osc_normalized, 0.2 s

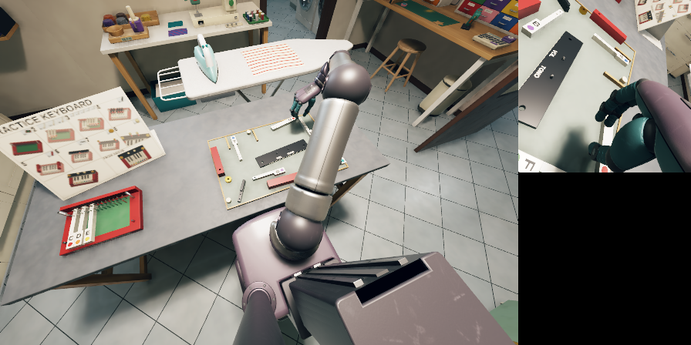R 523 -268 110, 0 6 -100, 0 100 6, 27, tips 15 26 125, 23 67 125, 6 68 126, -10 40 66, -21 39 60. Base. Head -20 60. Camera 5 127 666, 47 -17 -87, -35 -94 0

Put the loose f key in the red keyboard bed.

[0.000, -0.002, -0.001, 0.000, 0.000, 0.000, 0.44, 0.000, 0.000, 0.000, 0.000, 0.000, 0.000, 0.000, 0.000, 0.000, 0.000, 0.000, 0.000, 0.000, 0.000, 0.000, 0.000, -0.202, 0.000, 0.000, 0.000]
